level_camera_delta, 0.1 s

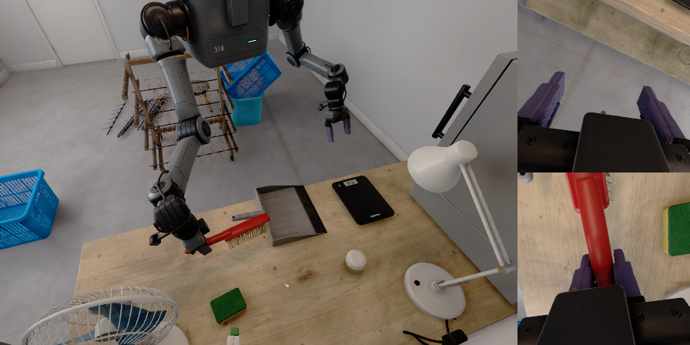R -168 714 365, 19 98 11, 47 0 -88, 26. L 371 749 936, 22 90 -37, -85 0 -52, 94. Base. Camera 851, 0 73 68, 100 0 0

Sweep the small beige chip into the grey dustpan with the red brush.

R500499500500500499474 L500500500 B511527564
